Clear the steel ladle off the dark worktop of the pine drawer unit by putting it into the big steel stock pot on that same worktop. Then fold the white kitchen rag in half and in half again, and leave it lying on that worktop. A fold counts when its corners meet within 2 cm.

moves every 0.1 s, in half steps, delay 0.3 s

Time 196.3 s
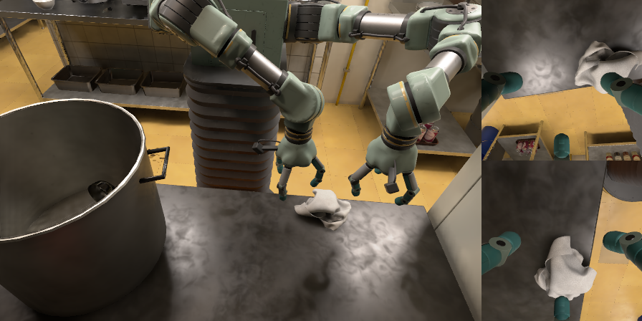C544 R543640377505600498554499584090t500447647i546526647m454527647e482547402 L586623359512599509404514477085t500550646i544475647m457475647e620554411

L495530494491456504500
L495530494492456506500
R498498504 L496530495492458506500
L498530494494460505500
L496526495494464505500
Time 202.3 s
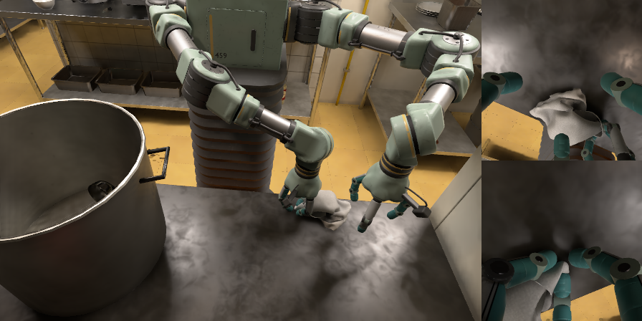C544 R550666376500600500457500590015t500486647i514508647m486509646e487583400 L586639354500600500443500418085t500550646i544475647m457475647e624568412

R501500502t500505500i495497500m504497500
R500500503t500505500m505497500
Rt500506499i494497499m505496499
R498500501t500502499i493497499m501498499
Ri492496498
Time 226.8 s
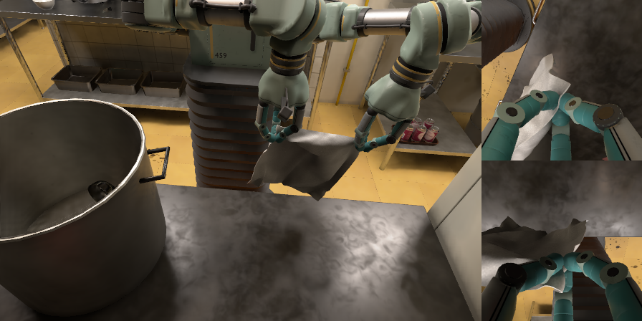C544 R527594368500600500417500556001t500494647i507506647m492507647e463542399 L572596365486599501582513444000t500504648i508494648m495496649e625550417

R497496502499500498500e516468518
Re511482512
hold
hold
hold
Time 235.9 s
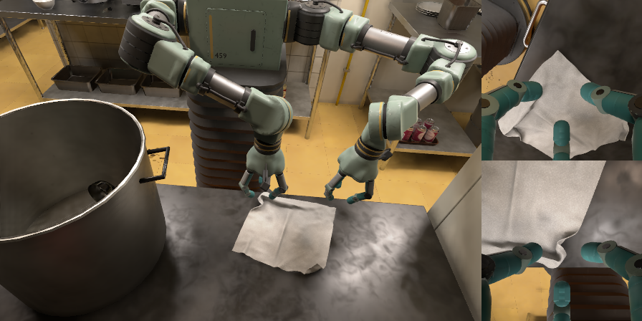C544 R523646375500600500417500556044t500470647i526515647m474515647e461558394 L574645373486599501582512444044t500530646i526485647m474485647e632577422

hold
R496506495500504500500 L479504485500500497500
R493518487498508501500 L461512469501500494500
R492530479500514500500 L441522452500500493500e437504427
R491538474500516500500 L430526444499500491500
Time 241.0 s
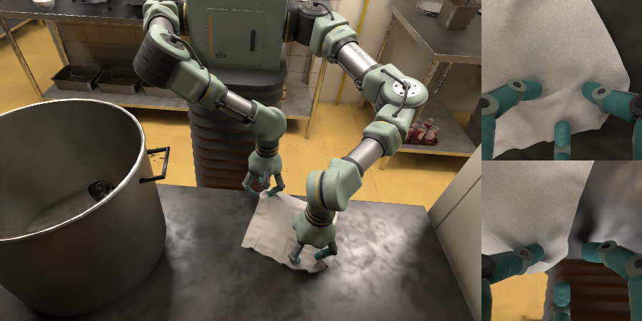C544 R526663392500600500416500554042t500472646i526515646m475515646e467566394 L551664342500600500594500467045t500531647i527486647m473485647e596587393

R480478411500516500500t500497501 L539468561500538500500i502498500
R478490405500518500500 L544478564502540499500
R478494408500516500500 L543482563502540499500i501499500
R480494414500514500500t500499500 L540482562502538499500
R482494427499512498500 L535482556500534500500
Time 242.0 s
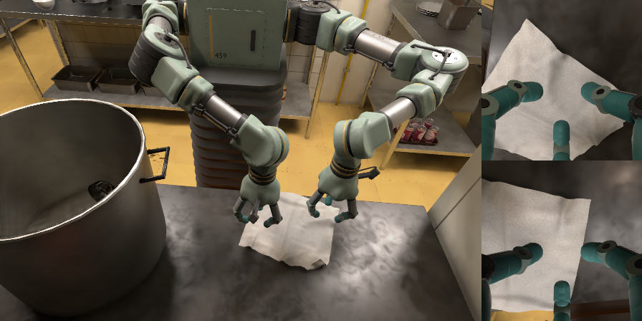C544 R520653358500600500427500568043t500470646i526515646m475515646e464566393 L566650363500600500570500429044t500530647i526485646m474485647e618575406

L499498506500502500500
hold
hold
R498500504 L498500504
R502514503 L498516514
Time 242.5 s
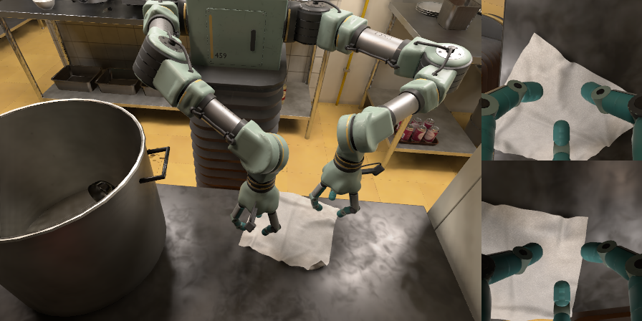C544 R519653354500600500429500570043t500470646i526515646m475515646e466568393 L568649366500600500565500424044t500530647i526485646m474485647e621574409

R507530503 L499534526
R508544501 L502552533
R508548501 L502558533
R506544501 L500558524
R502538503 L497552517
R500528503 L496540508
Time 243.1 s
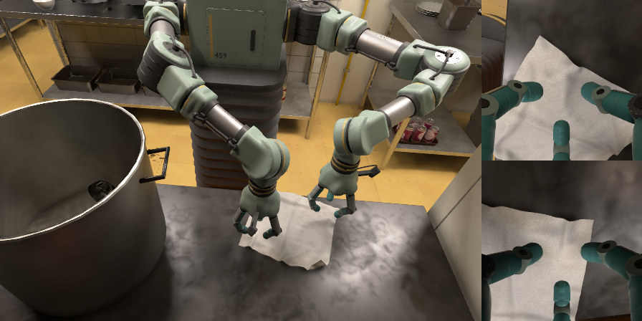C544 R520658354500600500428500570043t500470646i526515646m475515646e468572394 L568655370500600500565500424044t500530647i526485646m474485647e622577410

R497520502 L497528502
L497514502
R496504505
hold
hold
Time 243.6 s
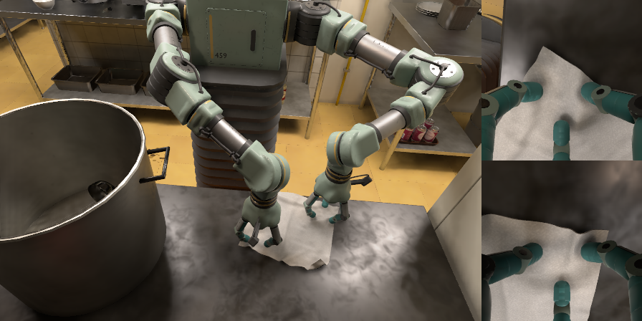C544 R522666353500600500429500570043t500470646i526515646m474515646e471578394 L568666373500600500565500424044t500530647i526485646m474485647e622584410

R497504502
R493504493500496500500 L498502501500496500500t500499500m499500500
R489502481500492500500 L497502500500492500500i500499501
R486502471500488500500i500500501 L494502499502488499500
R484502467500486500500m500500501 L493502497502486499500
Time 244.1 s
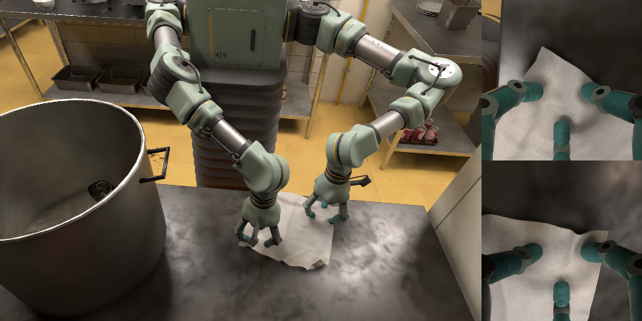C544 R521666353500600500428500570043t500470646i526515646m474515646e471579394 L568666373500600500565500424043t500530647i526486646m475485646e622584410

R484502467500486500500t500500501i501500501 L490502497500484500500
R484502467500486500500 L492502499500484500500i500498501
R485502469500488500500i503501501 L492502499500486500500t500501500
R486502473499488498500m501501501 L493502497500490500500m499499501
R488502484
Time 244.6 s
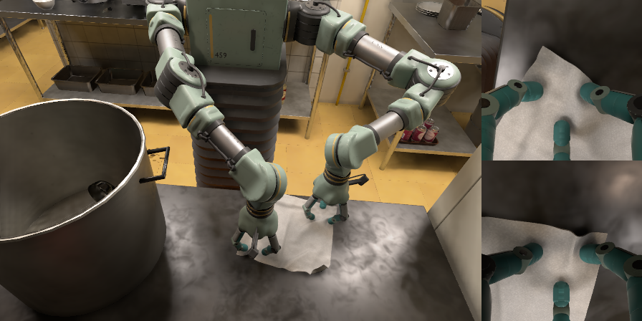C544 R519666346500600500422500563043t500471647i524515646m473515647e474582395 L567666372500600500572500431043t500529647i526486647m474485646e621584409

Rt500499500i503500501
Rt500499500 Li500498500
R495502504498500501500m502500500
Ri503500501
hold
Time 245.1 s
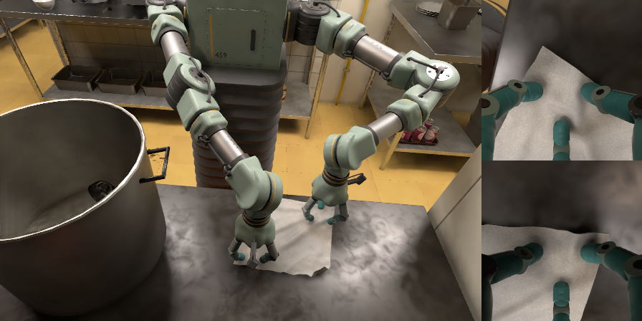C544 R518666342501600501419500558044t500470647i525515647m473515647e478586397 L566666371500600500576500435043t500530646i526486647m475485647e620585409

Rt500505499i497498500m506498499 L500498503t500496500i497501500m503502500
R495494504t500506500i495497500m506497500 L498478501i496502500m504503500
R495486504t500506500 L497458500t500495500i496503500
R496472505t500505498i493496497m507496497 L495442489500510500500t500496500i496503500m504502500
R497460510t500517493i479488489m521488489e485480493 L493444480500520500500t500494498i493505497m507504497
R498452518t500501500i499500500m501500500 L492458471500532500500t500484493i480512489m521512489
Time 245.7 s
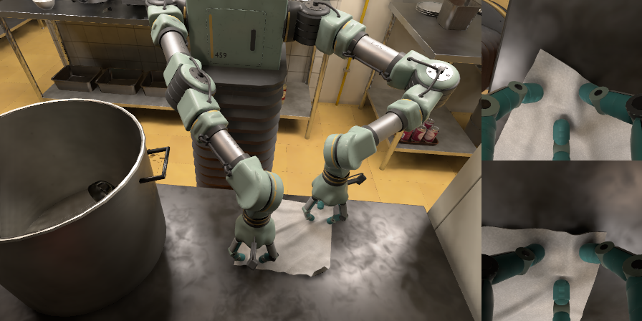C544 R517666341500600500419500558037t500474647i523514647m477513647e479586397 L566666371500600500576500435038t500527646i524485647m477486647e621585409

R498454528i505503503m495503503 L491476470500540500500t500497499i495503498m505503498
R500460542 L490488465500544500500t500493497i491505496m509505496
R503472552500498500500 L490492463500546500500t500509504i511494506m488494506
R503482559 L491494460500546500500
R506488563 L491496460500546500500
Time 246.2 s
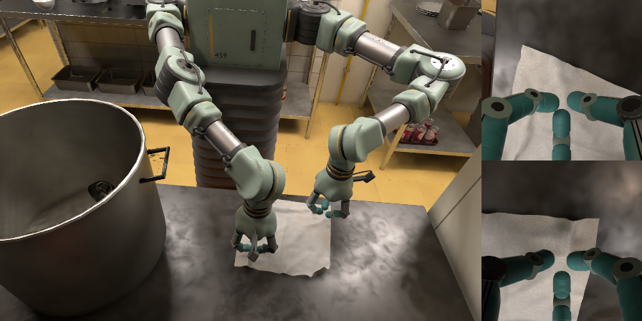C544 R518659343500600500419500558020t500481645i515509645m485509645e473579395 L565656366500600501564500423006t500514642i509495640m492495641e619579407

R506492563 L491496460499546498500
R506494563 L491494460497546500500
R504494561 L489494461498546501500m500499500
R506494560 L489496461498544501500
R505494555 L489496461500544500500
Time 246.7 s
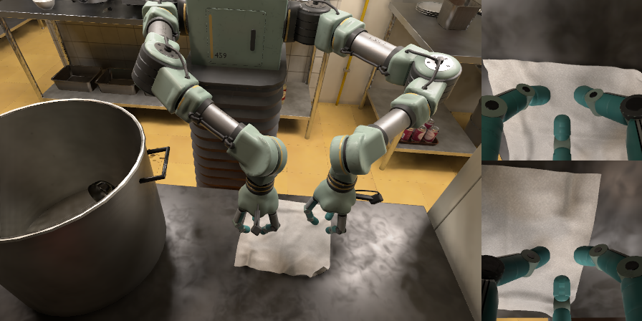C544 R519655355500600499418500557028t500478646i519511646m481511646e464571393 L563656357500600501532501405028t500523646i519489646m481490646e613577402

R504494554 L491496460499546498500
R503494549500498500500 L490496458499546498500
R503494545 L488496459500546500500
R504494539 L489494461500544500500
R503494535 L492494464498542501500
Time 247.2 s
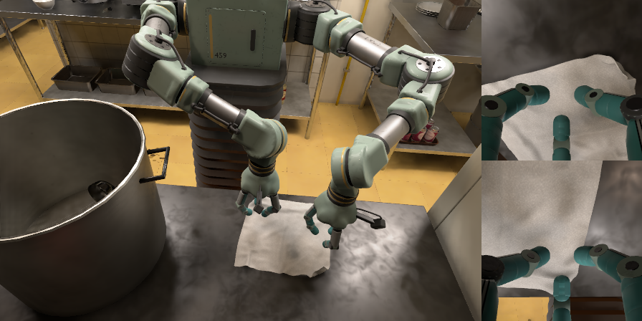C544 R521654367500600500418500557028t500478646i519511646m481511646e461567393 L561655347500600501498501400029t500523646i520489646m481489646e607576397

R502496530 L492494469498538501500
R501496526 L493496473497532500500
R501496522 L493496480499524498500
R500496517 L495496486499518498500
L495496494500510500500
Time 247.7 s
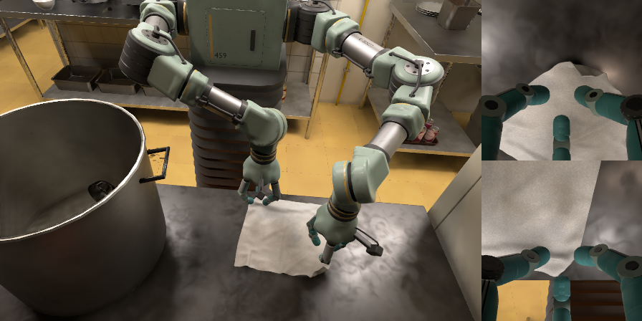C544 R522654376500600499418500557028t500478646i519511646m481511646e460564393 L560655338500600500464500407029t500523646i520489646m481489646e599575393

hold
hold
R498498504
hold
R497498502500502500500 Lt500496500i497502500m503502500
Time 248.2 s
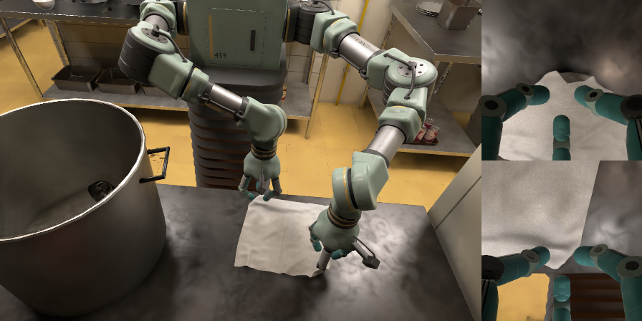C544 R522654378500600500418500557028t500478646i519511646m481511646e460564393 L559655334500600500452500412029t500523646i520489646m481489646e596575391

R494500499500512500500 L495500506500502500500i496502500m504502500
R493504493500526500500 L491506511500504500500t500496500
R490508490500538500500 L486512515500508500500t500494498i492504497m508505497
R491508487500542500500 L486514518500508500500t500499500i499501500m501501500
R489508488500544500500 L486516515500510500500t500494497i492504496m508505496
R489508488500544500500 L486518515500508500500t500502501i502499501m498499501
R489510488500544500500 L488520514499508498500m497498502
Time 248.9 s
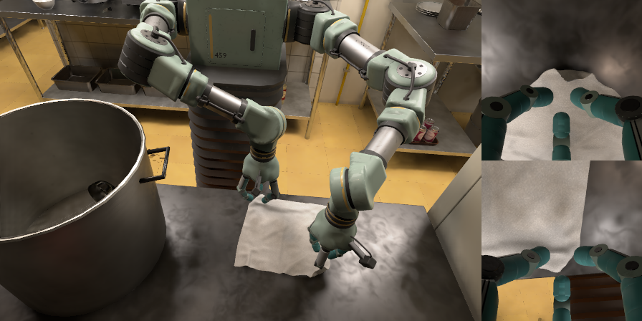C544 R521655377500600500426500567028t500478646i519511646m481511646e459565393 L558656335500600500450500413018t500518646i515491646m486491646e596576392

R491510487500544500500 L491518511t500503502i504498503
R492510489499544498500 L494518509
R492510489499544498500 L495516506
R491510491500544500500 L495516506
R493514493500542500500 L495512504
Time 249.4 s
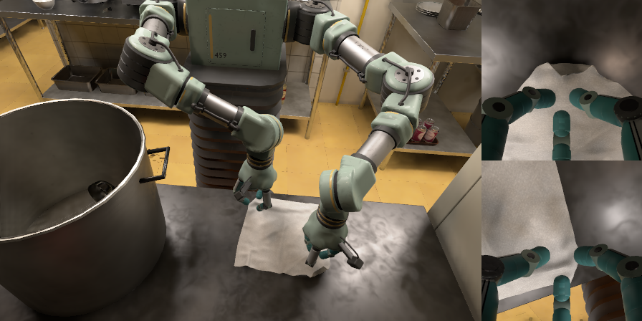C544 R519657374500600500453500588028t500478646i519511646m481511646e458568392 L555661338501600500445500416017t500518646i514492646m486492646e596578391

R493526493500532500500 L498510504
R493538493500518500500 L500508503
R495540496 L500506503
R496532498498502501500 L498504501
R497518502 L501500494
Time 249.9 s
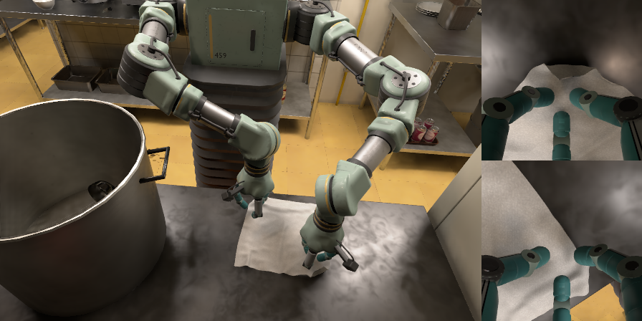C544 R518661371500600500483500599028t500478646i519511646m481511646e457572392 L555665338501600500445500416019t500518647i515491647m485491647e595581391

L506498488
Rt500499501 L510498480
Rt500499501m499500501 L512498476
Rt500498501 L513498473
Rm498500501 L514498475
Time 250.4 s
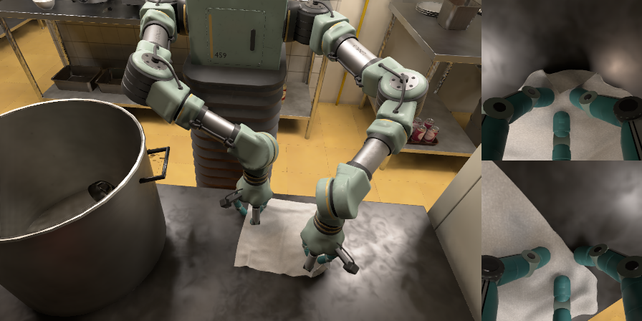C544 R518667370500600500487500599028t500478646i519511646m481511646e458576392 L555666337501600500445500416019t500518647i515491647m485491647e594582391

L512498476
L512498476
Ri501500501m498501502 L512498476m501501499
Rt500497501 L514498475
L512498476
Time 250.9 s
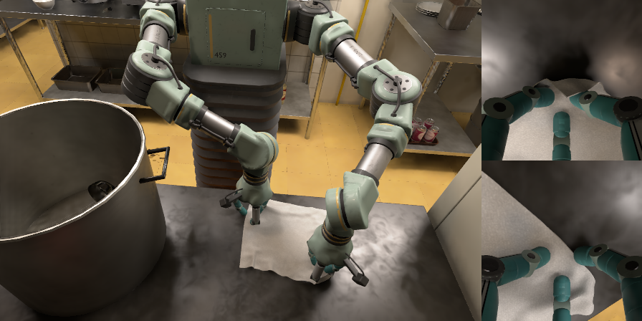C544 R518667370500600500487500599028t500478646i519511646m481511646e458576392 L559666331500600500445500416019t500518647i515492647m484491647e591583390

Rm497501502 L512498479
L508500487m505501498
L505500494
Rm497503502 Lm508502498
Rt500500501 Lm509503497
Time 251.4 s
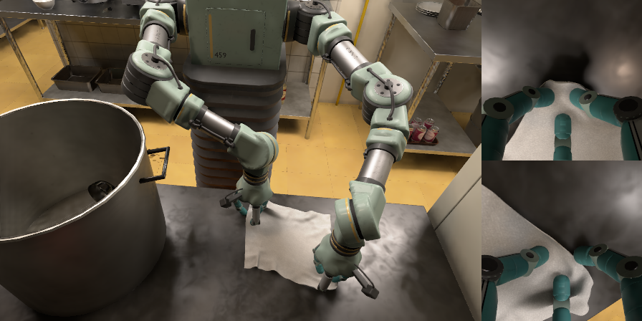C544 R518666370500600500487500599028t500477647i519511647m481510646e458576392 L561666326500600500445500416021t500518647i515492647m480490648e586585388

Lm511503497
Rm496504501
Lm512504496
Lm512504496
R496508505m497504502 Lm513504496
Rm498504502 Lm513503495
Lm513503495
Rt500500499m498505502
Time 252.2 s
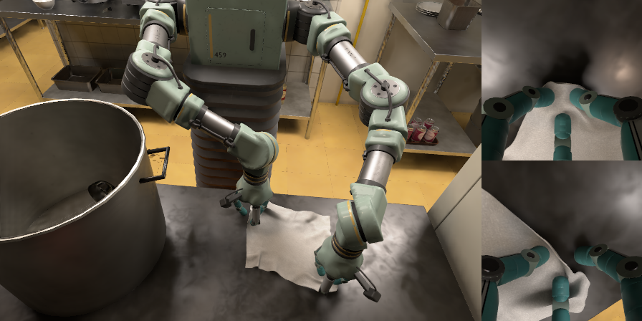C544 R518666370500600499487501599030t500477647i520512647m480510646e458576392 L562666325500600500445500416020t500518647i515492647m482491648e585585388

Ri500499500
L503498500m512503495
L503496500i501499500m511503495
Rm499506502
Rt500500501 L503494500i502499500m509504495
hold
Ri500499499m499507501 Li501500500
L505494496m508504496
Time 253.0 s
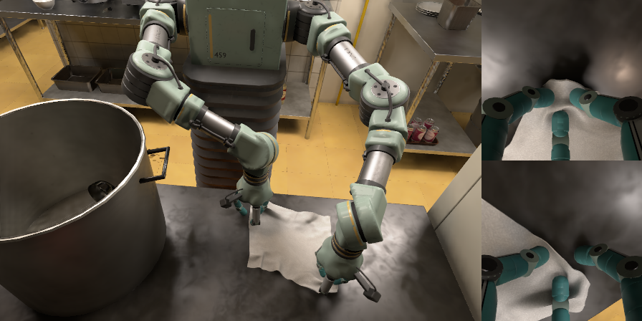C544 R518666370500600500487500599029t500477647i520511647m480510647e458576392 L562666325500600500445500417018t500518647i515491647m487491646e585585388

Li499500500
Ri500501500 Lm504502498
Rm499505502 Lm494498503
Rm499504502 Lm492497504
L498496504
Rm498503502
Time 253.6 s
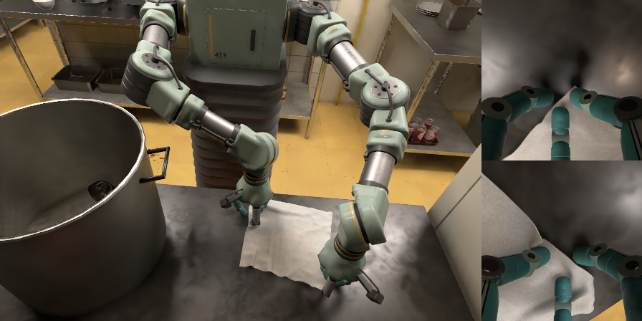C544 R518666370500600499487501599029t500478646i519511646m481513646e458576392 L563666324500600500445500416014t500518647i515491647m493494643e585585388

L499486508
Rm498503502 L498464518
Rm498502502 L502454540
L503464569500502500500
Rt500498501 L505480593
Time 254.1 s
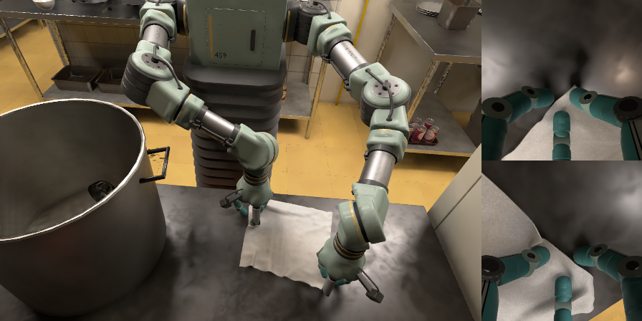C544 R518666370500600499487501599029t500478647i519511646m481513647e458576392 L563665324501600500445500416018t500518647i515491647m486492647e585584388

Rm498502502 L505492603
Rt500499500m497502502 L506496604
Rm497502502 L504498605
L505500603
Rm497502501 L504504598501502502500
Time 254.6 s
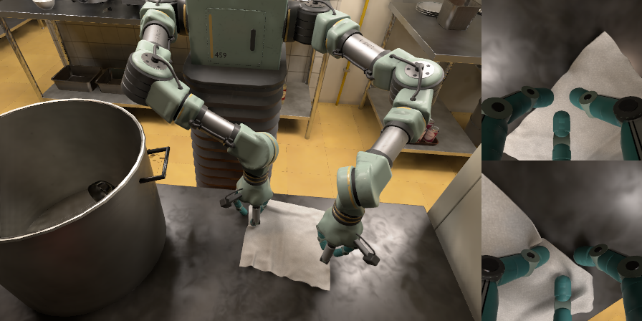C544 R518666370500600499487501599029t500477647i519511646m481512647e458576392 L564659341501600499444500417018t500518647i515491647m486492647e601577394

Rm497501501 L504514581
L502530558
L499538533
L499536516
L499524506
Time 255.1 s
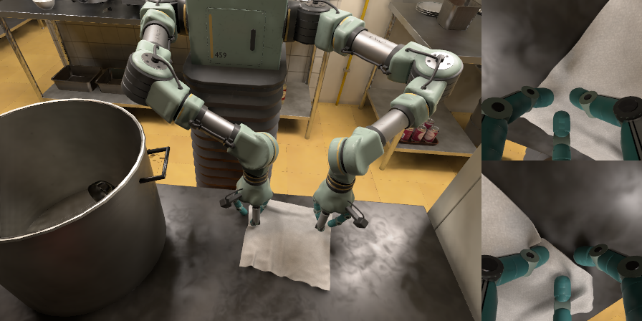C544 R518666370500600500487500599029t500477647i519511646m481512646e458576392 L565661362500600499444499417018t500518647i515491647m486492647e615576403

Rm497501502 L498512501
hold
Rm497501502 Lm499499500
Li501500501m498499501
Rt500500501
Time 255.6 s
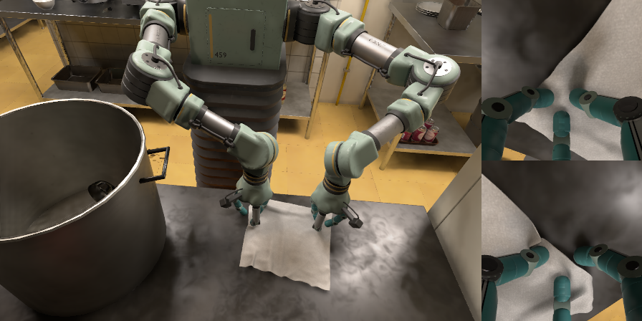C544 R518666370500600499487501599029t500477646i519511646m481511646e458576392 L565666365500600499444499417018t500517646i515491646m486492646e616580404

R497508510 L500506510
R498508521 L501506522t500501501i502501501
R499508533t500501500m496501502 L502506533m498499501
R500508544t500501500 L503506542m497499501e513500511
R501508549m496504502 L506506545i501498501e513498511
R501506549 L504506546
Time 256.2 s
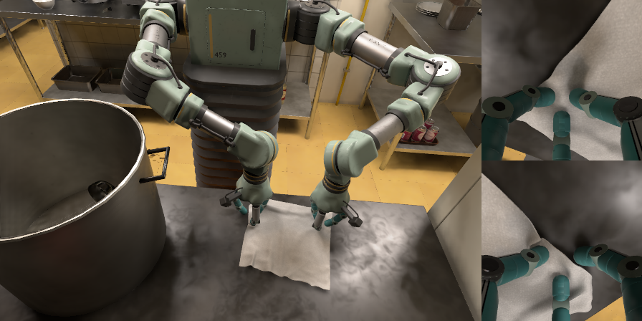C544 R518666371500600499487501599029t500477647i519511646m481510647e458576392 L565666366500600499444499417017t500517646i515493646m486492646e617580405

R499506547 L504506546i501497501
R501506546m497506502 L504506546m498498501
R500506544 L504506544i501497501
R499506540m496506502 L503506542i501497501m498498501
R499506533m496506502 L502506533m498498502
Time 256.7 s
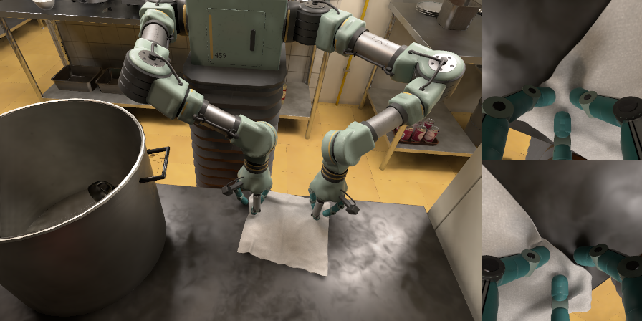C544 R518666380500600499487501599028t500478647i519511646m480509646e457575392 L566666374499600499444499417018t500518647i515493646m485492646e620579408

Li501497502
R497506512 L501506512
Rm496505502 Lm497497502
Li502497501
Rt500499500 L500506507i502496501
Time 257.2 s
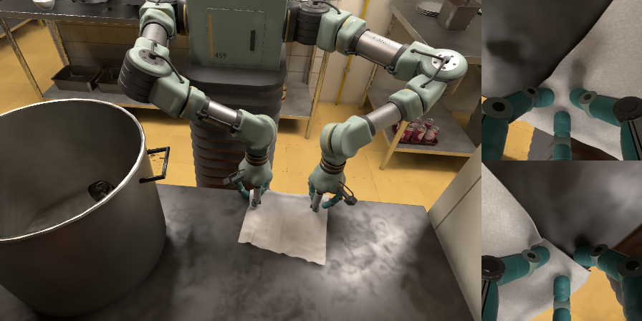C544 R519666386500600499487501599028t500478647i519511646m481511647e457575392 L566666380500600499444499417018t500518647i515492647m485492646e623579411

Re507498500
Re521480502
Re532462504 Lt500500499m497496501
Re536458506 Li502498501
Re529466506 L501506504502500499500
Lm497497502
R496506505 Li501499501m498498501
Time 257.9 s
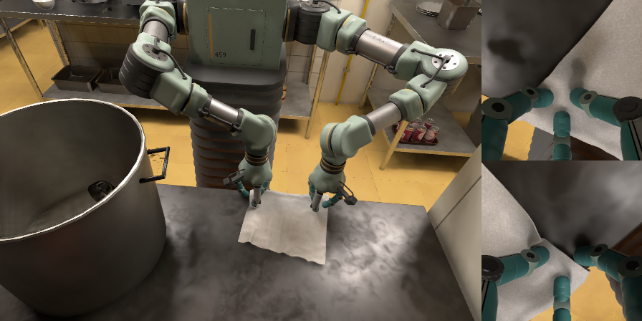C544 R519666386500600499487501599029t500477647i519511646m481512646e459571392 L566666381500600499444499417019t500518647i515491647m485492647e623579411

Rm496504502 Lt500497499i496503498m504502498
Lt500494497i492505496m509505496
Lt500492497i490506495m510506495
Lt500495498
Lt500498500i497502499m503502499
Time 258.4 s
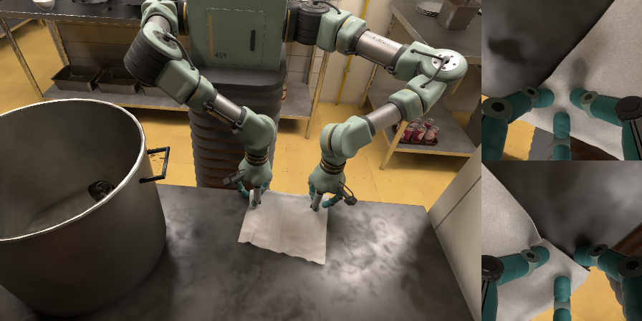C544 R519666386500600499487501599029t500478646i519511646m481512646e463565393 L566667381500600500444500417018t500517646i514492646m485491646e623579411

R496500505 L498492501t500502501i501499501m499500501
R495482504 L498468497t500503502i503498502m498498502
R494464495 L494450482t500503502i503498502m497498502
R488456469m499500501 L486450453t500505503i507495504m493496504
R481460447m502497499 L480466428t500505502m494496503
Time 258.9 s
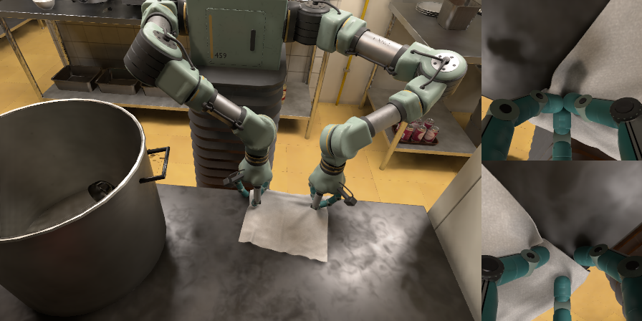C544 R519666386500600500487500599029t500478646i519511646m480512646e463565393 L566667381500600500444500417002t500511643i507497643m492496643e623579411

R478476435m503496499 L478482418i505497502
R483490453 L484492443m498499500
Rm502499499 L491496474
hold
hold
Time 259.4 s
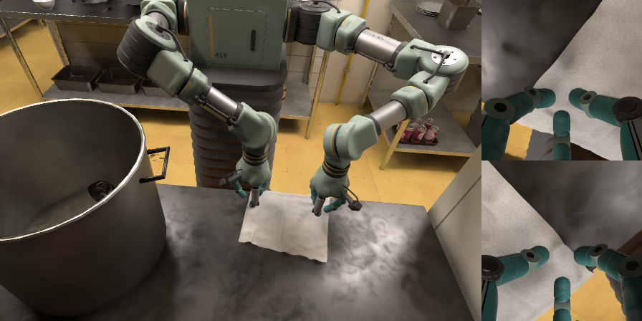C544 R516659378500600500487500599031t500477647i519511646m479513648e459561393 L564659370500600500444500417017t500517647i514492647m486492647e618575406

R495496486 L496496484
R488498467 L490498458
R482500444 L484500433
R479502434 L483502421
R482508437 L486504422
